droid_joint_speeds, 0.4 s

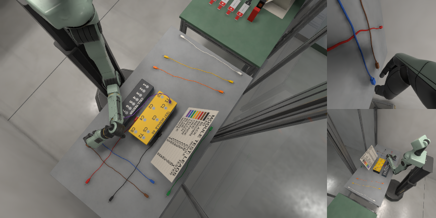R joints 38 6 105 -59 -101 14, 273 -396 41, -70 -9 -71, 9 -100 4, 15, tips 19 32 148, 20 80 150, 8 52 90, -13 48 80. Torso joints 656. Base. Camera 682 -191 1289, -14 17 -98, 76 65 0

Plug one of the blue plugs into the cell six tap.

[0.00, -0.03, -0.04, 0.03, 0.07, 0.02, 0.87, 0.000, 0.000, 0.000, 0.000, 0.000, 0.000, 0.000, 0.000, 0.000, 0.000, 0.000, 0.000, 0.000, 0.000, 0.000, 0.000]
